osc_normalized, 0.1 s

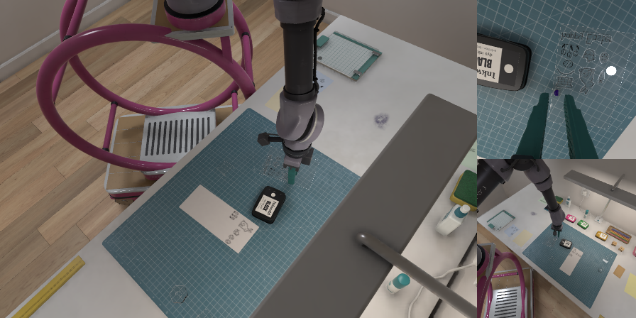R 458 -570 38, 0 0 -100, 40 92 0, 20. Camera 350 -1023 857, -4 54 -84, 100 -5 -8

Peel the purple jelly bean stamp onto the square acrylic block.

[0.000, -0.002, -0.037, 0.002, 0.001, -0.017, 0.50]
